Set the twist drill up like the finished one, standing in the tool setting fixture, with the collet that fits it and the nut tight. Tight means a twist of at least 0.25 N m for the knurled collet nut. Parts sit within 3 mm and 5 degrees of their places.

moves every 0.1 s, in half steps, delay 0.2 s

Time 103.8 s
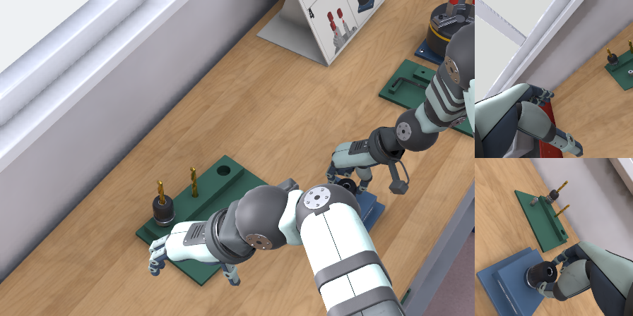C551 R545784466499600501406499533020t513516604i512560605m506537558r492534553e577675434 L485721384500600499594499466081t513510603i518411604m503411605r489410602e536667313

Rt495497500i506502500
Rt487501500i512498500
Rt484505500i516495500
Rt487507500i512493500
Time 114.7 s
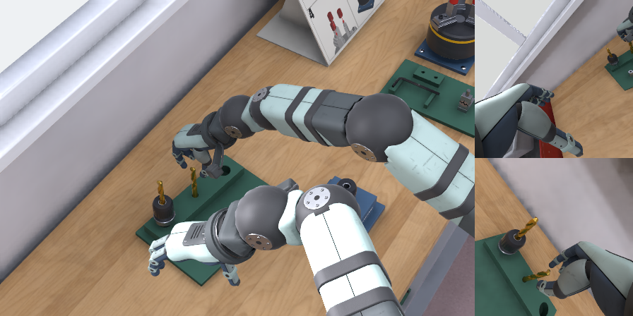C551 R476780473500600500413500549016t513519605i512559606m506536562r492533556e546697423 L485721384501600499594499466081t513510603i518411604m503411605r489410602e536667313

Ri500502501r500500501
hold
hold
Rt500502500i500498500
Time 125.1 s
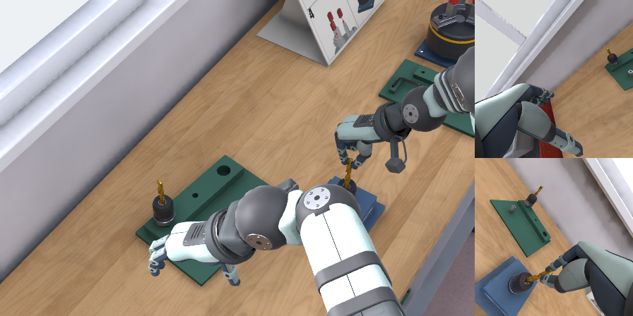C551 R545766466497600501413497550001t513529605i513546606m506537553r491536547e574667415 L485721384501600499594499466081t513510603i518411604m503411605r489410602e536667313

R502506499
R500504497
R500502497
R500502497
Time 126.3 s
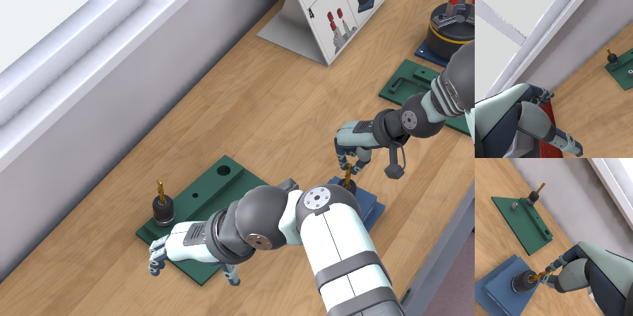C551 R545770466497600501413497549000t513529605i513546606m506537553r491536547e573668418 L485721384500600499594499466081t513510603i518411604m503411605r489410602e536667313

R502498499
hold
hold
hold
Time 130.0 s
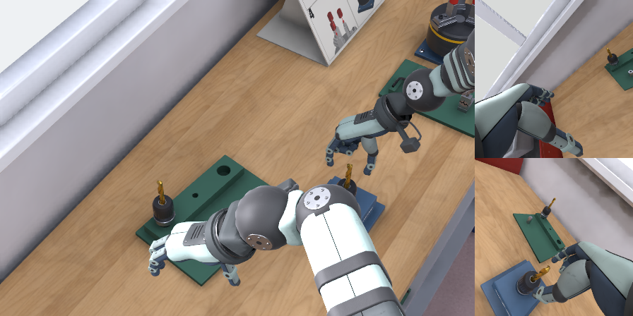C551 R546771468494598479404499527035t513507605i513572606m506537562r492534555e583673435 L485721384500600499594499466081t513510603i518411604m503411605r489410602e536667313

R499508498486474501500
R499510498486474501500
R499512498486474501500
R499514498487472500500
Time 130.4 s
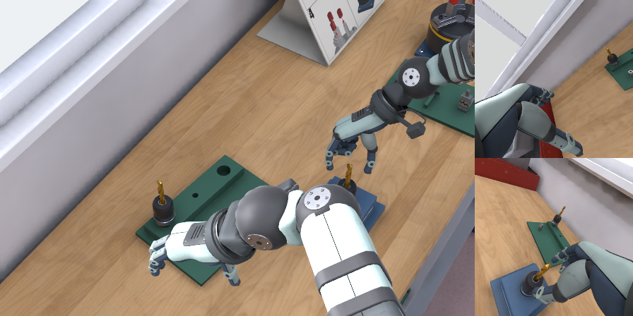C551 R546772468497595468400499508035t513507605i513572606m506537562r492534555e586679443 L485721384500600499594499466081t513510603i518411604m503411605r489410602e536667313

R499516498489472498500
R498516497492472499500
R498516497493474500500
R498516497496476501500
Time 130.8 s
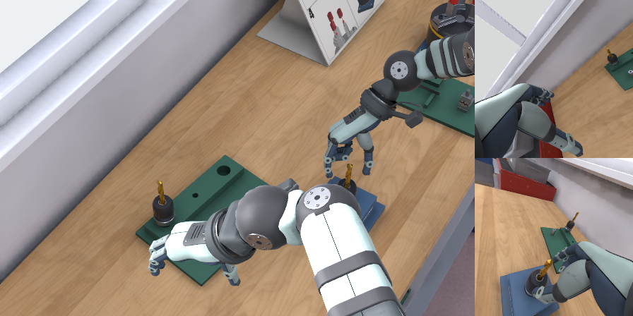C551 R545776468505591459401500488035t513507605i513572606m506537562r492534555e587688452 L485721384500600499594499466081t513510603i518411604m503411605r489410602e536667313

R499516496497478500500
R500516493500478500500
R500518490500480500500
R501518492500482500500
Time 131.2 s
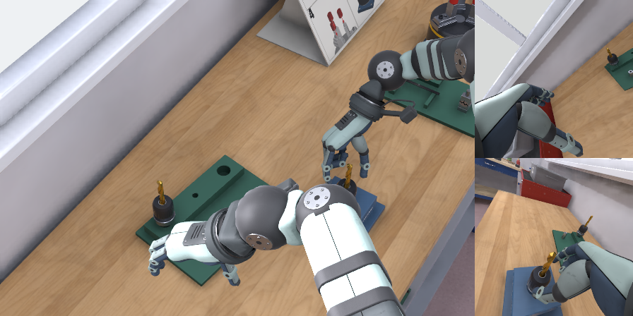C551 R545779468513589457405499470035t513507605i513572606m506537562r492534555e587696456 L485721384500600499594499466081t513510603i518411604m503411605r489410602e536667313

R502516493500484500500
R502514493500488500500
R502510493500492500500
R501504494
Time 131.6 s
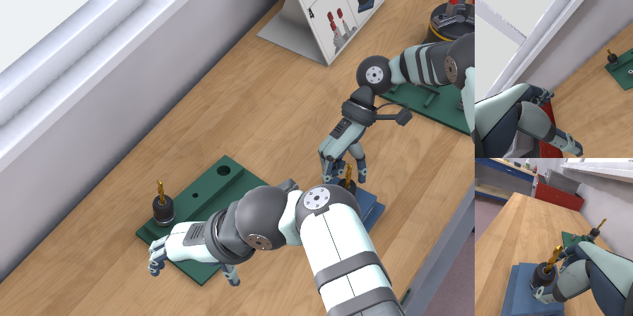C551 R545783467519589459410499457035t513507605i513572606m506537562r492534555e585701458 L485721384501600499594499466081t513510603i518411604m503411605r489410602e536667313

R501500494503498500500
R502498496
R502496496500500500500
hold
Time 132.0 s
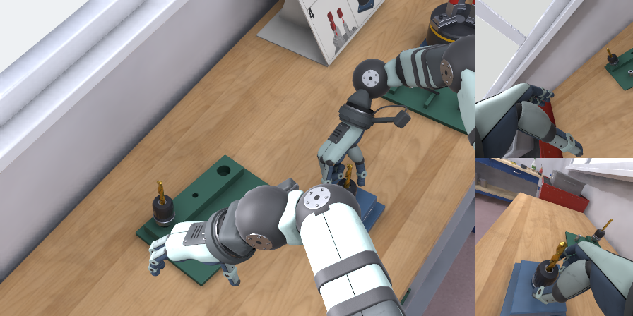C551 R545785467521589460412499453035t513507605i513572606m506537562r492534555e584703458 L485721384500600499594499466081t513510603i518411604m503411605r489410602e536667313

R502498499
hold
hold
Rt500501500i500499500
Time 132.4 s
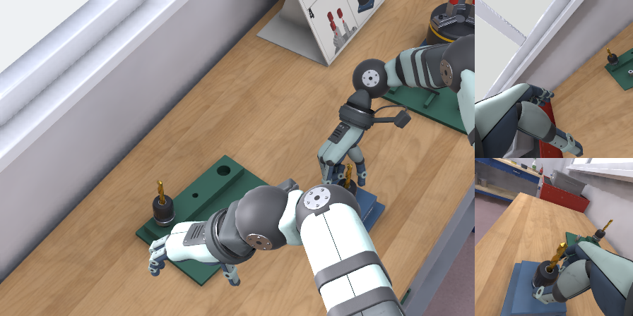C551 R545785467521589460412499453035t513507605i513572606m506537562r492534555e584703458 L485721384500600499594499466081t513510603i518411604m503411605r489410602e536667313

Rt500504500i500496500
hold
Rt500504500i500496500
Rt500504500i500495500
Ri500495500
Rt500504500i500495500
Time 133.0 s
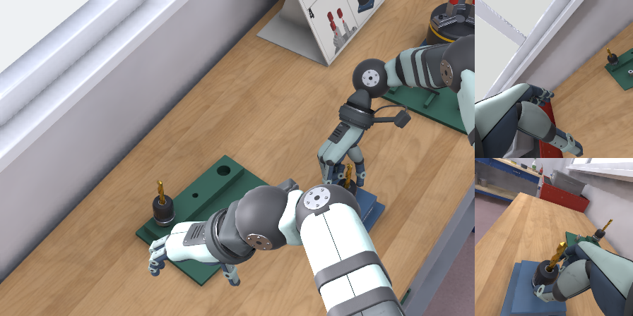C551 R545785467521589460412499453030t513510605i513568606m506537562r492534555e584703459 L485721384501600499594499466081t513510603i518411604m503411605r489410602e536667313

Rt500504500i500494500
Rt500504500i500499500
Rt499501500
Rt500508498i501490498m500500499r500500499
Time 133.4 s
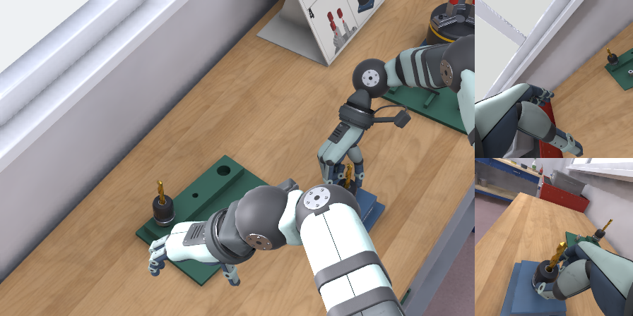C551 R545785467521589460412499453023t513515605i513563606m506537562r492534555e584703458 L485721384501600499594499466081t513510603i518411604m503411605r489410602e536667313

Rt501516496i502481495m500500497r500500497
Rt502523494i503475492
R502498496m500500497
Rm500500497r500500498
Ri504477493r500500498
Rm500500497r500500498
Rr500500498
hold
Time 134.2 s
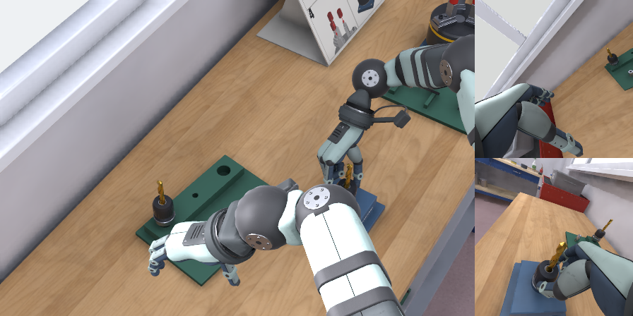C551 R545785467521589460412499453019t512517604i512560605m506537557r492534551e584703459 L485721384501600499594499466081t513510603i518411604m503411605r489410602e536667313

Rm500500498r500500498
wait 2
R503498498500504500500m500501498r499501499
R503498498500508500500
R503498498500512500500
R503498498501516502500
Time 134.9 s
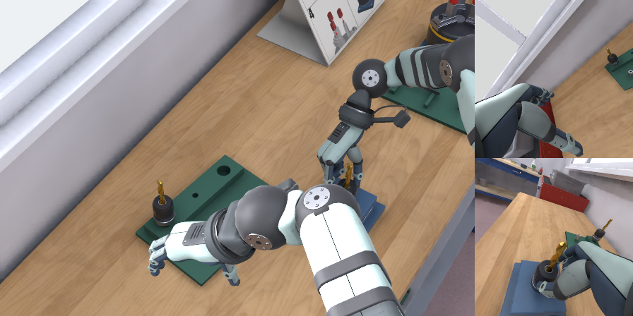C551 R545785467520589460411500454020t512517604i513561605m506537553r492534548e584703458 L485721384501600499594499466081t513510603i518411604m503411605r489410602e536667313

R503498498501520502500t503522494r500501499
R505498496500520500500
R505498496500518500500
R503498498500518500500
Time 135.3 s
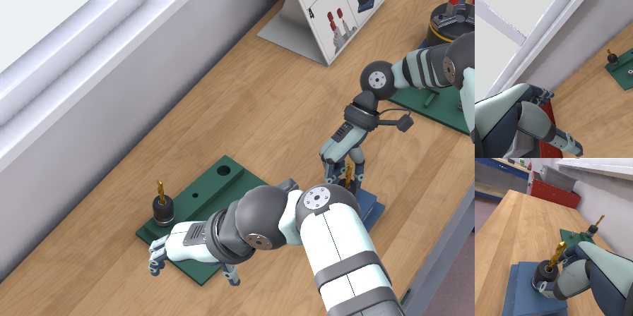C551 R545785467515589458407499465020t512517604i513561605m506538552r491535547e585700458 L485721384501600499594499466081t513510603i518411604m503411605r489410602e536667313

R503496498500520500500
R504496495500520500500
R504498495500518500500
R505498496500518500500
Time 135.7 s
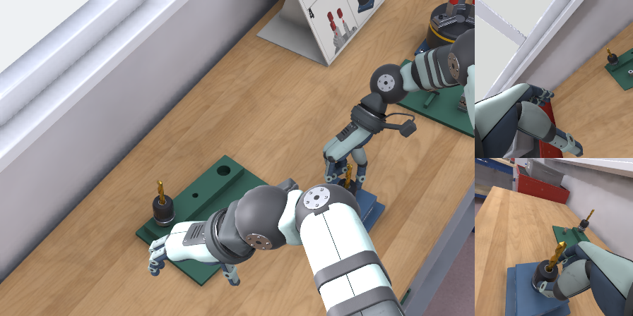C551 R545785467509589456402499478020t512517604i513561605m506538552r491536547e586697456 L485721384501600499594499466081t513510603i518411604m503411605r489410602e536667313

R503498498500518500500
R504498495500518500500
R504498495501520502500
R503498498500520500500t505522494
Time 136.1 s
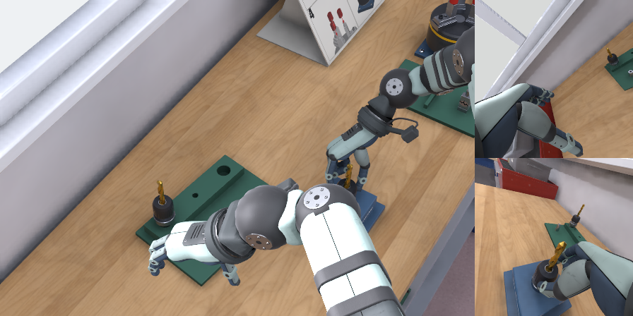C551 R545785467503589455400500492020t512517604i513561605m506538552r491536547e586694455 L485721384501600499594499466081t513510603i518411604m503411605r489410602e536667313

R505498496500518500500
R504498495500518500500
R504496495500518500500
R504496495502518499500
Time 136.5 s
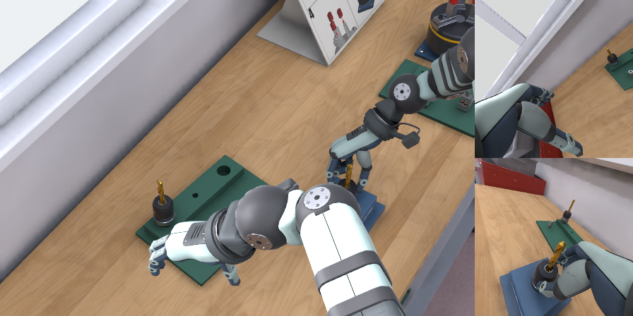C551 R546785467497589455400499506020t513517604i513561605m506538552r491536547e587692454 L485721384501600499594499466081t513510603i518411604m503411605r489410602e536667313

R504498495502520499500
R504498495500520500500
R504496495500518500500
R504496495500518500500
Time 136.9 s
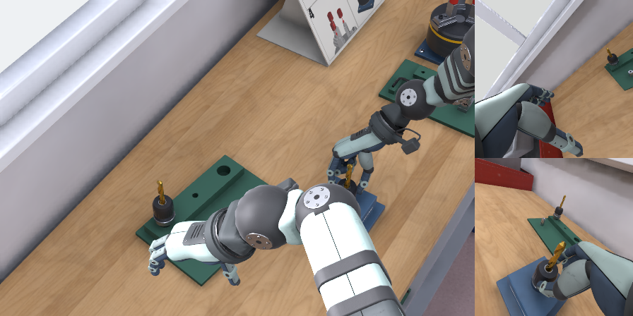C551 R546785467491589456402500520020t513517604i513561605m506538552r491536547e588689452 L485721384501600499594499466081t513510603i518411604m503411605r489410602e536667313

R504498495500518500500
R504496495500518500500
R504496495500518500500
R504498495500520500500
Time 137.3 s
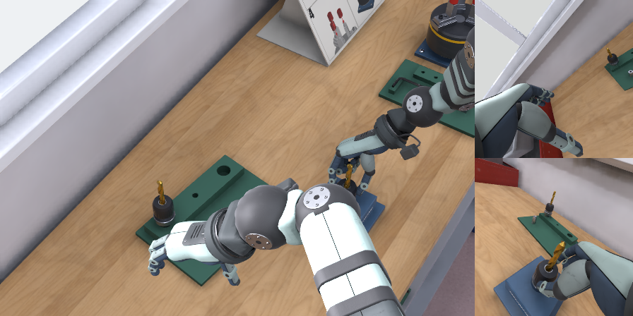C551 R546785467485589458406500533020t513517604i513561605m506538552r491536547e588687451 L485721384501600499594499466081t513510603i518411604m503411605r489410602e536667313

R504498495500520500500
R504496495500518500500
R502496496500518500500
R502496496500518500500
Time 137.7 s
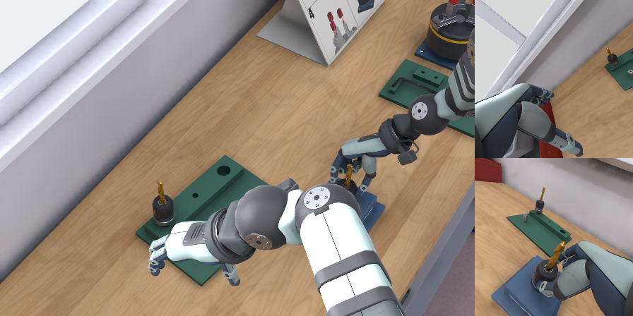C551 R546785467479589460411500546020t513517604i513561605m506538552r491536547e589685449 L485721384501600499594499466081t513510603i518411604m503411605r489410602e536667313

R504496495501518502500
R504496495501520502500
R501496494500520500500
R501496494500518500500
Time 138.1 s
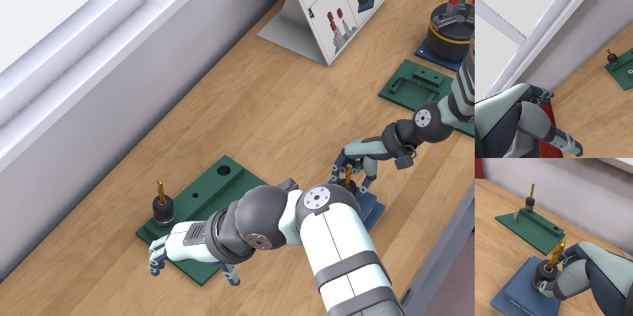C551 R546785467474589464418499557019t513517604i513561605m506538552r491536547e589683448 L485721384501600499594499466081t513510603i518411604m503411605r489410602e536667313

R501496494500518500500
R501496494500518500500
R501496494500518500500
R501496494500518500500
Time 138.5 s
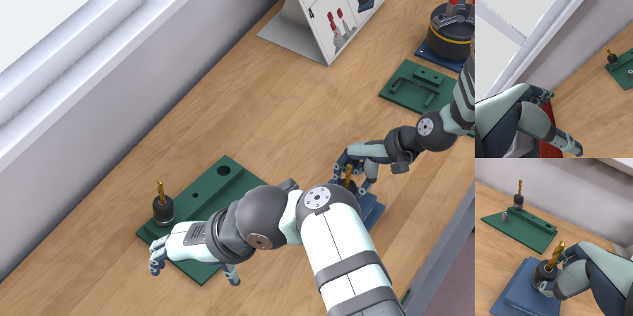C551 R546785466469589468427499569019t513517604i513561605m506538552r491536547e588681446 L485721384500600499594499466081t513510603i518411604m503411605r489410602e536667313

R501496494500520500500
R500496493500520500500
R501496494501518502500
R501496494501518502500
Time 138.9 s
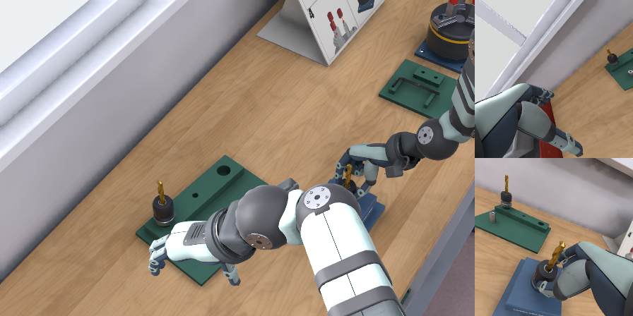C551 R546785466465589472437500578019t513517604i513561605m506538552r491536547e587680444 L485721384500600499594499466081t513510603i518411604m503411605r489410602e536667313

R501496494500518500500
R501496494500518500500
R500496493500520500500
R500496493500520500500
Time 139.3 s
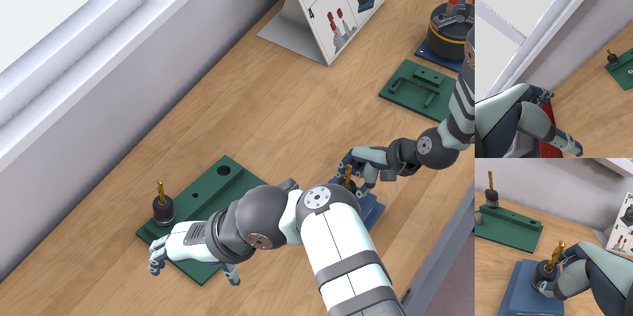C551 R546785466461589477449499586019t512517604i513561605m506538552r491536547e584679442 L485721384500600499594499466081t513510603i518411604m503411605r489410602e536667313

R500496493500520500500t506522494
R501498494500518500500
R501498494500518500500
R501496494500520500500
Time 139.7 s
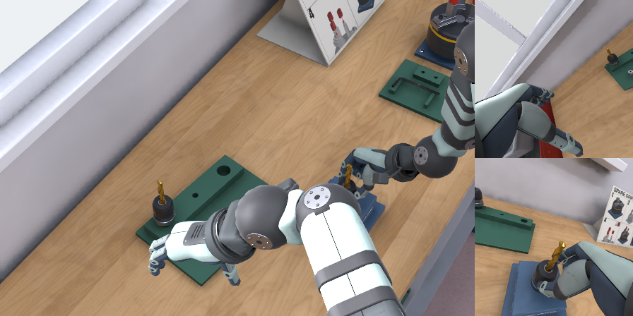C551 R546785466459590483462500592019t512517604i513561605m506538552r491536547e580677439 L485721384500600499594499466081t513510603i518411604m503411605r489410602e536667313

R498496494500520500500
R498498494501518502500
R500498493498518501500
R501498494498518501500
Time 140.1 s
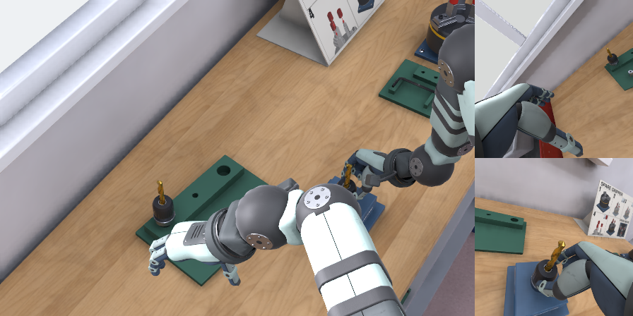C551 R546785466457590489475500597019t514517604i513561605m506538552r491536547e573677433 L485721384500600499594499466081t513510603i518411604m503411605r489410602e536667313

R499498496500520500500
R498498494500520500500
R498498494500518500500t503522494
R499498496500518500500
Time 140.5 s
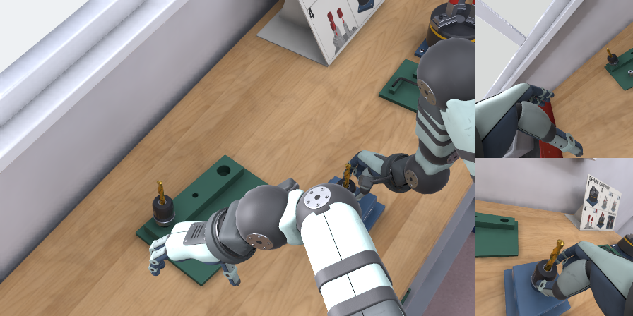C551 R546785466455589495488500599019t514517604i513561605m506538552r491536547e565677426 L485721384500600499594499466081t513510603i518411604m503411605r489410602e536667313

R499498496500520500500
R499498496500520500500
R499498496500518500500
R499498496500518500500
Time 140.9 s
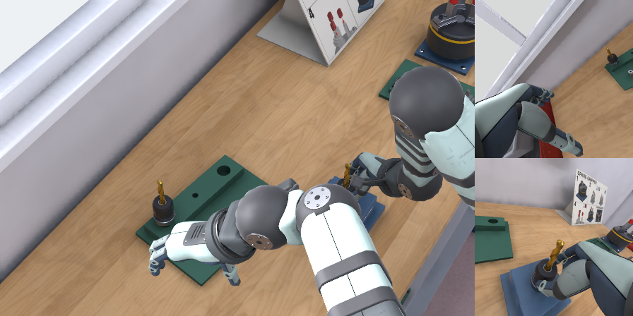C551 R546785465455590501502500600019t514517604i513561605m506538552r491536547e556679416 L485721384500600499594499466081t513510603i518411604m503411605r489410602e536667313

R499498496500520500500
R499498496500520500500e478514457
R496498495500520500500e486508468
R498498497500520500500
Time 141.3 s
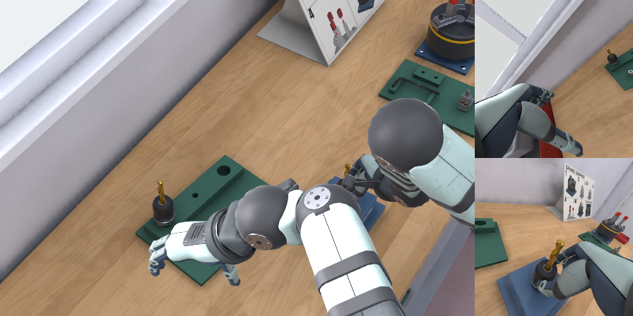C551 R546785465456590507516500599019t514518604i513561605m506538552r491536547e549683406 L485721384500600499594499466081t513510603i518411604m503411605r489410602e536667313

R498498497501518502500e492506476
R499498496501518502500
R498498497500520500500e499500486
R499498498500518500500
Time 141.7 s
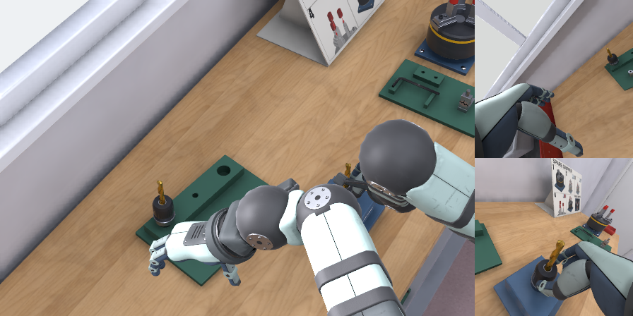C551 R546785465457589514529499596019t514518604i513561605m506538552r491536547e547684400 L485721384500600499594499466081t513510603i518411604m503411605r489410602e536667313

R497496500500512500500t502521494
R497498500
R499498498
hold
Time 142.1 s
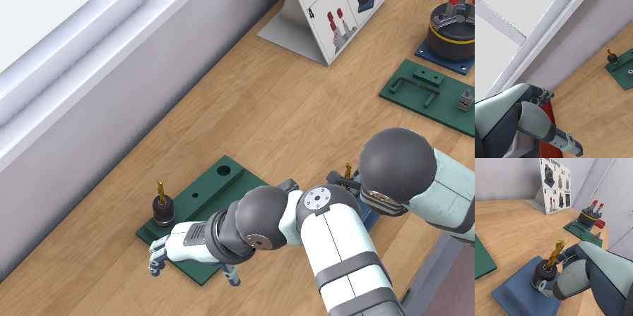C551 R546785465459590518540499591019t514517604i513560605m506538552r491536547e546685397 L485721384500600499594499466081t513510603i518411604m503411605r489410602e536667313

hold
R499498498500504500500e502496506
R499498498501508502500e503496508
R499498498501512502500
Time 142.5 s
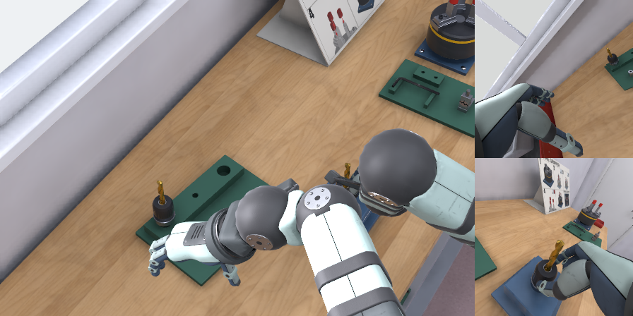C551 R546785465460590519541499591019t514517604i513560605m506538552r491536547e546685397 L485721384500600499594499466081t513510603i518411604m503411605r489410602e536667313

R499498498500514500500e502498499
R498498497500516500500e502496503
R499498498500518500500e504498505
R499500498500518500500e501500504
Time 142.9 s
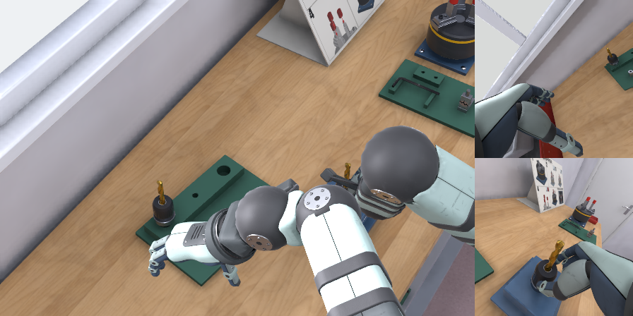C551 R546785465461590522549500587019t513517604i513560605m506538552r491536547e547684397 L485721384501600499594499466081t513510603i518411604m503411605r489410602e536667313

R497500500500516500500e502500506
R497500500500516500500e502500509
R497500500501518502500e502500509
R497500500501518502500e501500512
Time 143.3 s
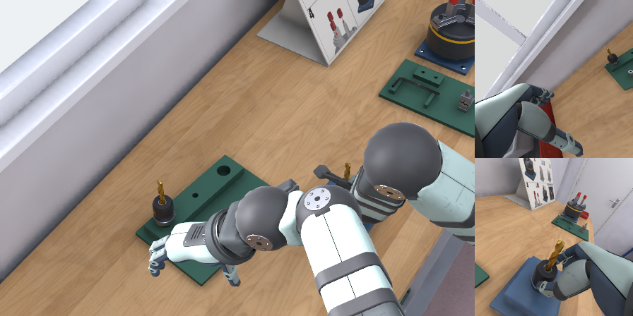C551 R546785465465590527559500580019t512517604i513560605m506538552r491536547e548683398 L485721384501600499594499466081t513510603i518411604m503411605r489410602e536667313

R497500500500516500500
R497500500500516500500e498502507
R497500500500518500500
R497500500500518500500
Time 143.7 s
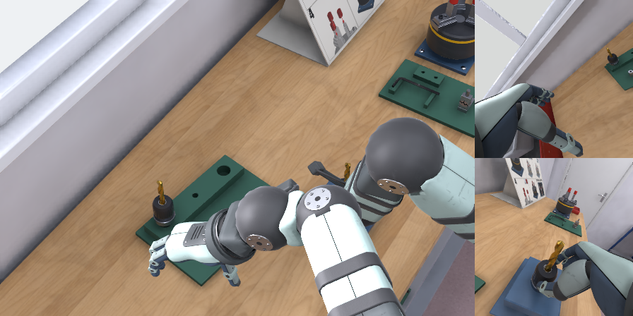C551 R545785465468590531569500573019t512517604i513560605m506538552r491536547e548683400 L485721384500600499594499466081t513510603i518411604m503411605r489410602e536667313

R497500500500516500500
R497500500500516500500t505522494
R497500500500516500500
R497500500501518502500
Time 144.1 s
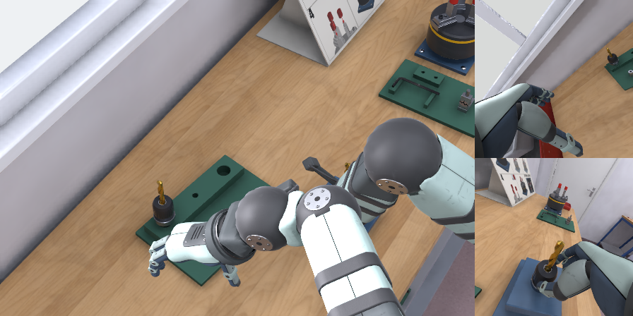C551 R545785465472590535577500564019t512517604i513560605m506538552r491536547e548683400 L485721384500600499594499466081t513510603i518411604m503411605r489410602e536667313

R496500501501518502500
R496500501500516500500
R497498502500516500500
R497498502500516500500
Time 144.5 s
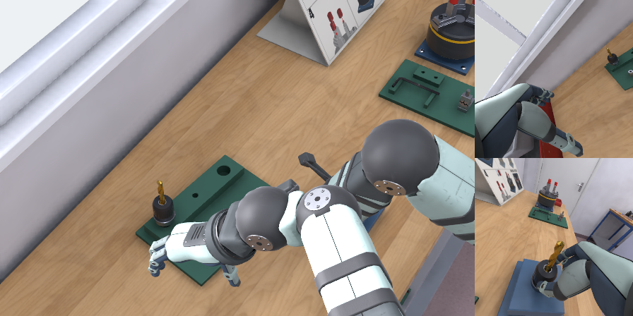C551 R545785465476589538585500553019t512517604i513560605m506538552r491536547e547684400 L485721384500600499594499466081t513510603i518411604m503411605r489410602e536667313

R498498501500518500500
R497500500501518502500
R497500500501516502500
R498498501500516500500
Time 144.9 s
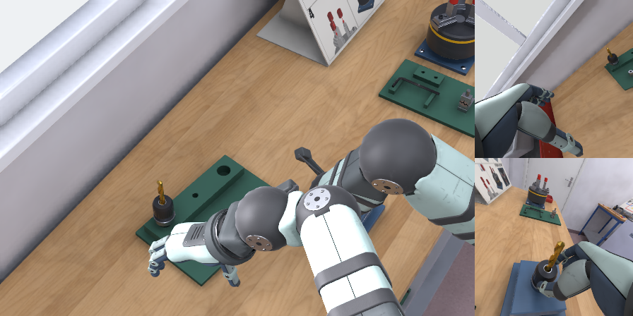C551 R545785465482590540590499543019t512517604i513560605m506538552r491536547e547685401 L485721384501600499594499466081t513510603i518411604m503411605r489410602e536667313

R498500501500516500500
R498500501503518500500
R498500501501518502500
R500500503500516500500
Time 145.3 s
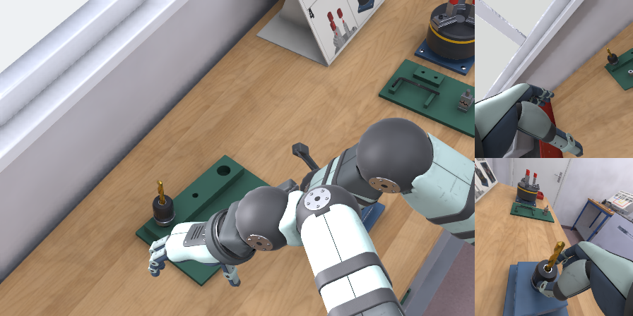C551 R545785465486590542595499532019t512517604i513560605m506538552r491536547e546686402 L485721384500600499594499466081t513510603i518411604m503411605r489410602e536667313

R500500503500516500500
R500500503500518500500
R500500503500518500500
R500498503501518502500t506522494i503478493
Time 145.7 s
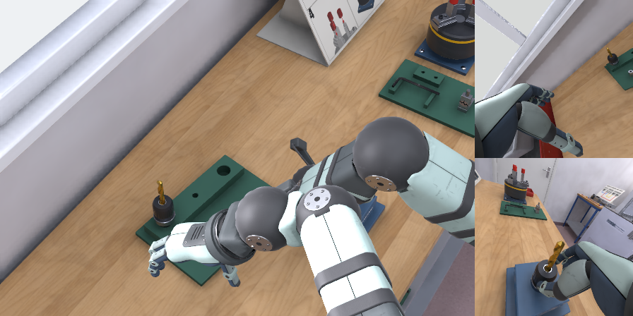C551 R545785465492590544598499520019t512517604i513560605m506538552r491536547e546687404 L485721384500600499594499466081t513510603i518411604m503411605r489410602e536667313

R500498503501518502500
R500500503500516500500
R500500503500516500500
R500500503500518500500
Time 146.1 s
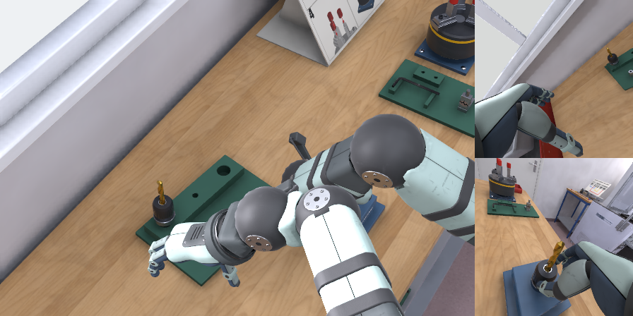C551 R544785465497590544600499508019t513517604i512560605m506538552r491536547e545688406 L485721384501600499594499466081t513510603i518411604m503411605r489410602e536667313

R500500503501518502500
R500498503501518502500
R502498503500516500500
R502500503500516500500
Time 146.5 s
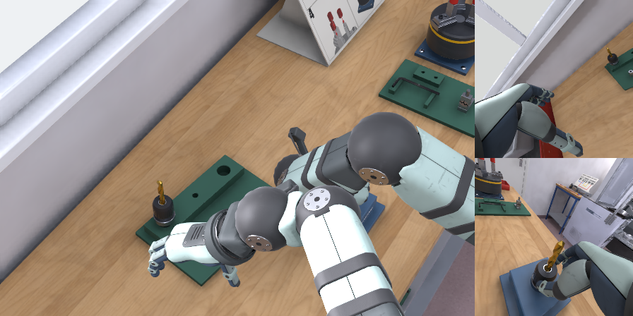C551 R544785465503590544600499495019t514517604i512560605m506538552r491536547e545690408 L485721384501600499594499466081t513510603i518411604m503411605r489410602e536667313

R501500502503518500500
R500498503503518500500
R501498504500518500500
R502498503500518500500
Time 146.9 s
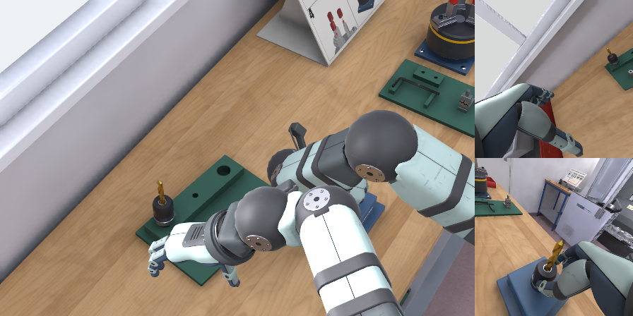C551 R544785465508589544599499484019t514517604i512560605m506538552r491536547e544691411 L485721384501600499594499466081t513510603i518411604m503411605r489410602e536667313

R502498503501518502500
R502500503501518502500
R502498503500516500500t503522494
R502498503500516500500
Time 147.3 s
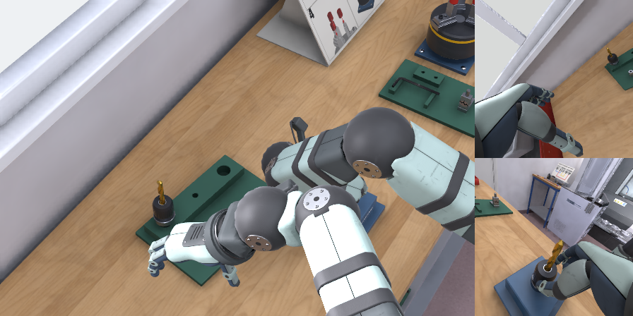C551 R544785465513590542596499471019t514517604i512560605m506538552r491536547e544693414 L485721384501600499594499466081t513510603i518411604m503411605r489410602e536667313

R502498503501518502500
R502498503501518502500
R502500503502518499500
R502500503502518499500
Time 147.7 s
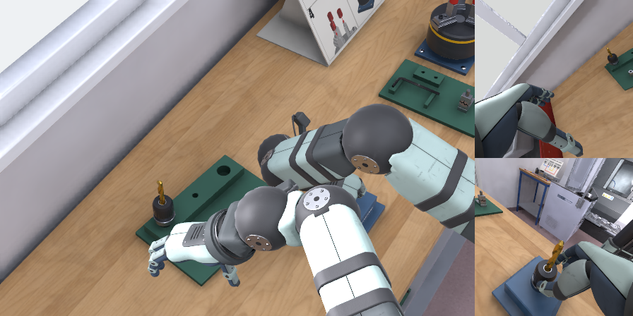C551 R544785465518590540592499460019t513517604i512560605m506538552r491536547e544695416 L485721384501600499594499466081t513510603i518411604m503411605r489410602e536667313

R501498502500518500500
R501498502500518500500
R504498502500516500500
R504498502501516502500
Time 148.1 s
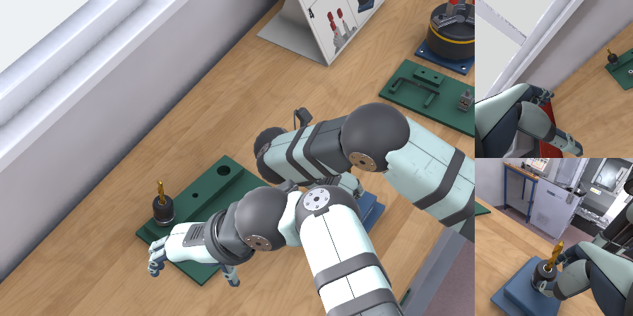C551 R544785465524590538586499449019t513517604i512560605m506538552r491536547e544697419 L485721384501600499594499466081t513510603i518411604m503411605r489410602e536667313

R504500502503518500500
R502500503502518499500
R502500503500518500500
R504500502500518500500
